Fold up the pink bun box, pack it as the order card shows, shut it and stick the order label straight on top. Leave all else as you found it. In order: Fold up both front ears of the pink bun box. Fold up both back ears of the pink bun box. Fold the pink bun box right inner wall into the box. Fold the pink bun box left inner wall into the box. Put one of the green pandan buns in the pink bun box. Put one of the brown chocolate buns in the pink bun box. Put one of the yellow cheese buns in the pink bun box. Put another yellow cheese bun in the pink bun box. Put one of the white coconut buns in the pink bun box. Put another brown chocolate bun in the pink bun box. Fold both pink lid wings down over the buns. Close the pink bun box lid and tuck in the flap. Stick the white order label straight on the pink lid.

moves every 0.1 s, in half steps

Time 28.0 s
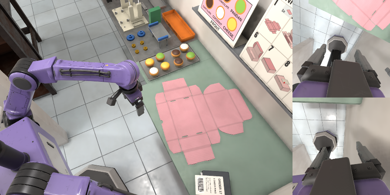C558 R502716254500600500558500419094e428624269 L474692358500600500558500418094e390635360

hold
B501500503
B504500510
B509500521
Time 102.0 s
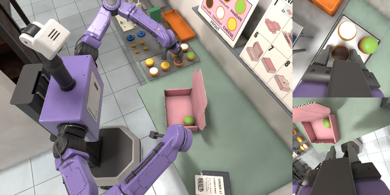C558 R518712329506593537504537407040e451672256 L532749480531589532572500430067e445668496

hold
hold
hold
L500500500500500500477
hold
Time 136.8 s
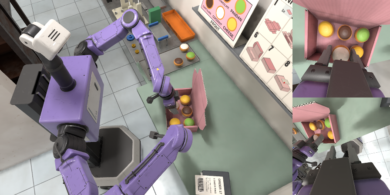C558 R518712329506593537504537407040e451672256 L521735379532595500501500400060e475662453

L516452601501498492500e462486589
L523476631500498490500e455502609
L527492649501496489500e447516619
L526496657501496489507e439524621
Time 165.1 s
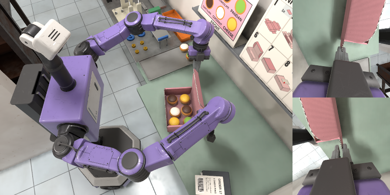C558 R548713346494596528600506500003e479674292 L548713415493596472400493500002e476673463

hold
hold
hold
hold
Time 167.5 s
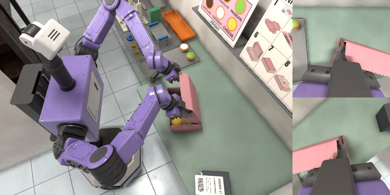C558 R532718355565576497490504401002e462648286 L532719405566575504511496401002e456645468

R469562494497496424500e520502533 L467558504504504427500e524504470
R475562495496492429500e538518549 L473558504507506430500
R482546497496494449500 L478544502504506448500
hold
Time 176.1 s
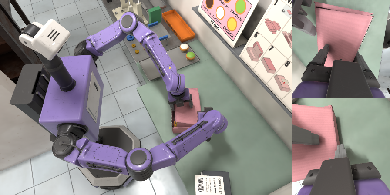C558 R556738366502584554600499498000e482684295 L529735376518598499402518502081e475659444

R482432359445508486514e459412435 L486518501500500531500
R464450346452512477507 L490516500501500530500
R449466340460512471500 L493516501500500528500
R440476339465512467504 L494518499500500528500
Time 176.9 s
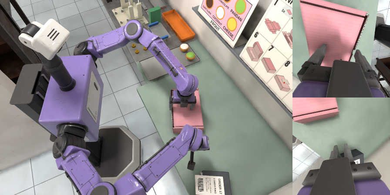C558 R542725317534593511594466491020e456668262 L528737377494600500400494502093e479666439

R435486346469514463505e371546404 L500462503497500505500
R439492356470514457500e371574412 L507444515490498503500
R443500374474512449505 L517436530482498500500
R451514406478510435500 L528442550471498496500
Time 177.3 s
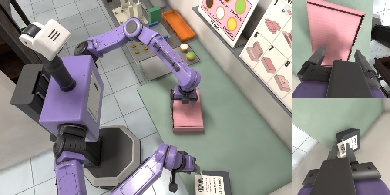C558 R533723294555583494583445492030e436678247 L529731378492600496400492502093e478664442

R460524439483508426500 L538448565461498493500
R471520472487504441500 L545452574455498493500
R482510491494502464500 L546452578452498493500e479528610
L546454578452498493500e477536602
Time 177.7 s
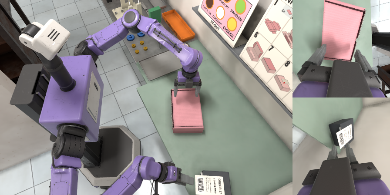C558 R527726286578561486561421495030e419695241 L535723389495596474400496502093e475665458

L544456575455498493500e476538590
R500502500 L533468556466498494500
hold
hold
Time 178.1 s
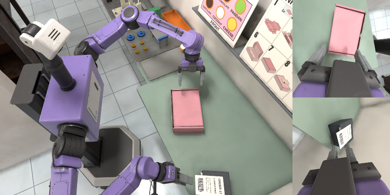C558 R527726286580559486559419495030e418696241 L541717399499589455400500502093e472670470

hold
hold
hold
R512514498498500488500 L510500500502500499500
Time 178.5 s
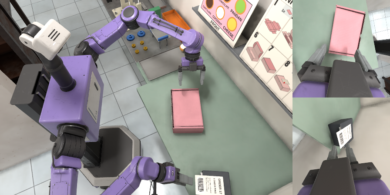C558 R527726286579559486559419495030e418696241 L541717399499589454400500502093e472670470

R522526495498500476500 L520500499502500496477
R531540493497500468500 L529500497501502494500
R532542495498498466500 L534500498501502494468
R532534497498498473500 L534500498499502493500
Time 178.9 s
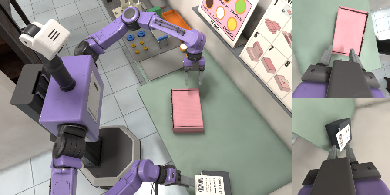C558 R531731285587547485547412496030e418696241 L545717398501589455400502502046e473670468

R530524499499498483500 L534500498499500493477
R528514500 L534500498499500493500
R528508500 L532498497
R520504499 L523500499499500496500
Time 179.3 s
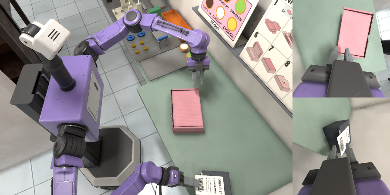C558 R536734285590541485541409497030e422694242 L550717398504589454400505503023e475671464

L512500498500500497500
hold
L500498500502500499477
hold
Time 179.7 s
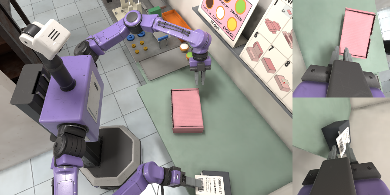C558 R537735285590541486541409497030e424693242 L552716398505589454400507503003e476672463

L500500500500500500500
hold
R500500500500500500470
hold
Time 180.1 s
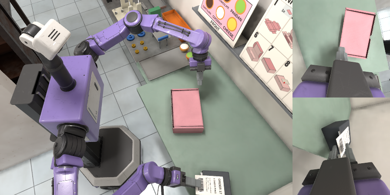C558 R537735285590541486541409497013e424693242 L552717398505589454400507503000e476672463

hold
hold
R500512500500500503500
R502502499
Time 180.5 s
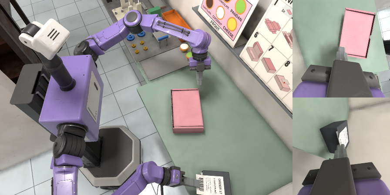C558 R537733285591538485538408497001e424693242 L551716398505589454400507503000e476672463

R502490499
R503472497
R502454499
R503438500 L500498500
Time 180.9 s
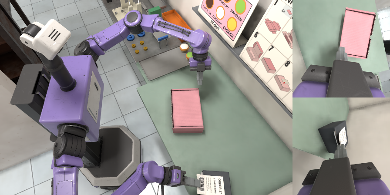C558 R538730285591540486540408497000e423693242 L552717398505589454400507503000e476672463

R501432504
R498436520
R496446539
R493464570
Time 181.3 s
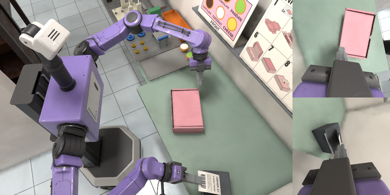C558 R538720287590540486540408497000e423691242 L552716398505589454400507503000e476672463

R492476597500498500500
R489486618
R486494631500496500500
R485498636
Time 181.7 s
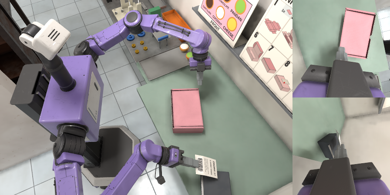C558 R536717304591540486540408497000e436680246 L552716398505589454400507503000e476672463

R484500640500496500500e612428573
R485502642
R485504642500496500500
R485504642
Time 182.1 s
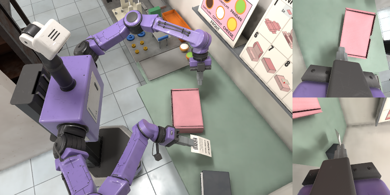C558 R534717326591540488540408498000e453669259 L552716398505589454400507503000e476671463

R485504642500496500500
R483502643e586466623
R482500642500496500500e574474628
R482500642e566482630
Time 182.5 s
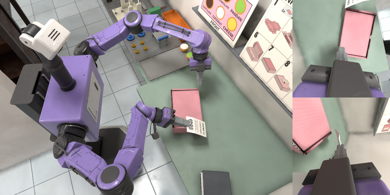C558 R532717348591540489540408499000e468662278 L552717398505589454400507503000e476672463

R484498640500496500500e554486632
R484500640e544492632
R484500635501496502500e532496627
R488502598e519500593
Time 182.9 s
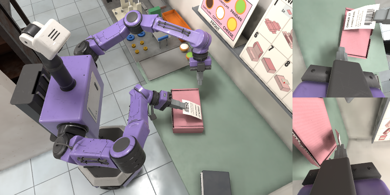C558 R530717370591540490540408499000e476660299 L552717398505589454400507503000e476672463

R492500556e509502552
hold
hold
hold
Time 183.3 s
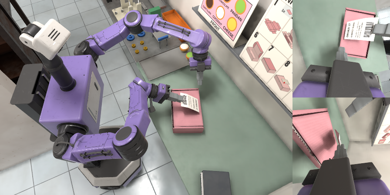C558 R528717377591541491541409499000e477660306 L552716398505589454400507503000e476672463

hold
R501512502
R501524502 L499502496
R503534500 L495514475503500503500
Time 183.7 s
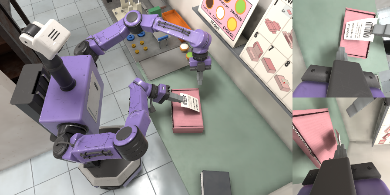C558 R529719377591541491541409499000e477661306 L552716398505589454400507503000e476672463

R503538500 L489530452507500505500
R501538502 L484542433508500506500
R500538500e510520510 L482546424509500505500e519510453
R493536501e510520510 L482548422508498506500
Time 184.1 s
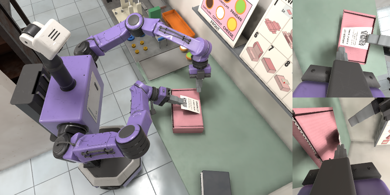C558 R529725377591541491541409499000e479663308 L550722389502591458400504503000e478672458

R490534500 L483548426508500506500
R487534500 L486548439508500506500
R487536500 L487548453
R487536500 L493546472
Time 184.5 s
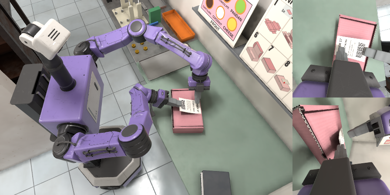C558 R527730377591541491541409499000e480666310 L547730379499592462400500503000e481675450

R488534502 L494544487
R493524501 L496538495
R496514501 L497530500
L498518501
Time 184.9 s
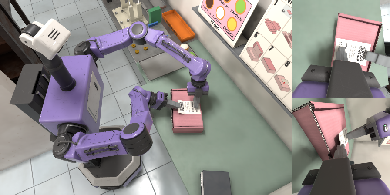C558 R526735378591541491541409499000e481668312 L547736377499592462400500503000e481677449

hold
R497500500
hold
hold
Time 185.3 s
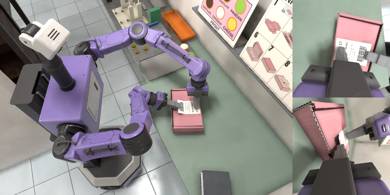C558 R526735378591540491540409499000e481668312 L547736377499592462400500503000e481677449

R497498500
R494494499500498500514
R479492499502496499510e498496491 L500504500
R457490499503494500500e495492488
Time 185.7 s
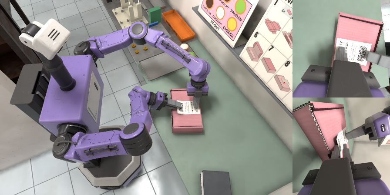C558 R525734378591540492540409499014e481667311 L547737377499592462400500503000e481677449

R443492500504492499500e495490491
R443498500504492499500e496490495
R453516500503492500500
R466534500
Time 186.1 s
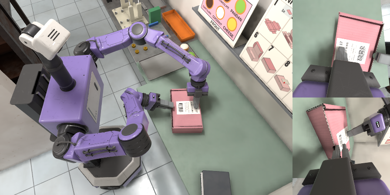C558 R516734378592540497540408499010e480666310 L547737377499592462400500503000e481677449

R482548500
R494552499 L497504500
R506550501e511532517 L483504501
R511546501 L467504501
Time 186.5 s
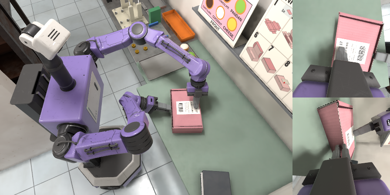C558 R514741378592540498540408499011e481669314 L546737377499592462400500503000e481677449

R510536500 L452504501501500502500
L446504500
L443506500e485484538
L442506501e485488538
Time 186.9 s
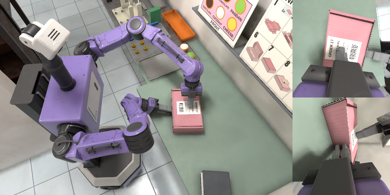C558 R515745378592540498540408500010e482672315 L538737378499593462400500503000e479673455

L442506501e485490538
L442506501
L442506501
R500496500 L447504502
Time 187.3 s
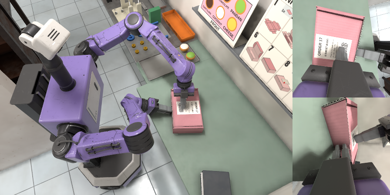C558 R515745378591540498540409499010e482672314 L530737378499593462400500502000e476671461

R486470493501500502500 L459492500
R472440482502500506500e484458462 L476476502
R473418455503498516500e471444408 L495444507502500499500
R485408425503496523500e454444354 L508418519502500496500
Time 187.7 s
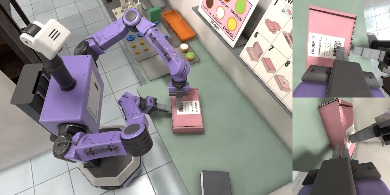C558 R512739375590543499543410499010e480667309 L525734378499593463400500503000e474668464

R503406399504494533500e432458310 L515410550507498489500
R517406382506492539500e405480288 L519416583512498483514
R530410376507490546500e385504291 L520428618517496473510
R542414375508490550506e380524317 L522436643520496468513
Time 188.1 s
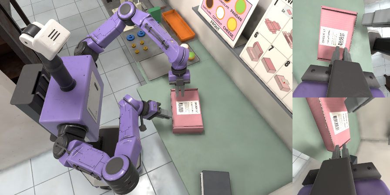C558 R514724358580560502560420499010e468662278 L527721389507594467400508502010e468662470

R553420376510492556500e393534360 L520442657520496465500
R562426377511494561525e417530405 L521444661520496465520
R570432377512494565500e449526444 L521444661523496465500
R570438383511492564500 L521446654522496467500
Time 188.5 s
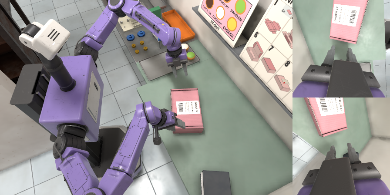C558 R524713338556582508583444498040e453667260 L531712414526594478404527501040e456660484

R549454415510494546500 L513460614517496476500
R526474453507496528500 L508478566
hold
hold
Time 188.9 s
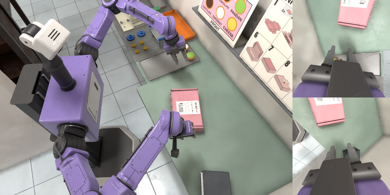C558 R530707328538592514592462498040e452668259 L532707428536592484407537502040e449661490

hold
hold
R500500500
hold
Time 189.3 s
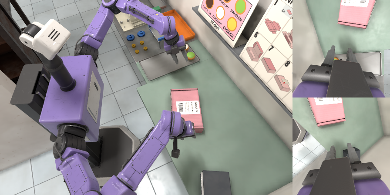C558 R530707327538592514593462498040e453667259 L532707428536592485407537502040e449661490

hold
hold
hold
hold
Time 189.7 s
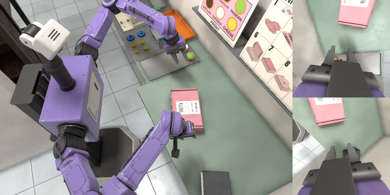C558 R530707327538592514593462498040e453667259 L532707428536592485407537502040e449661490

done
